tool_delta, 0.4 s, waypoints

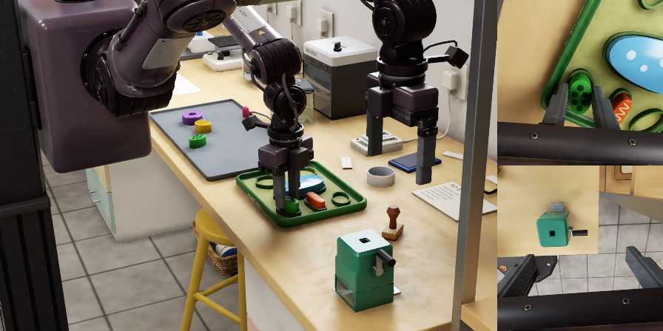R 198 450 1050, 0 100 0, 42 0 -91, 110. L 49 676 1409, 0 100 0, 70 0 71, 28. Base. Camera 713, -2 39 92, 100 4 0

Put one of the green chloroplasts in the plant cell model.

R500500500500500500500 L500500505500500500490 B500500500
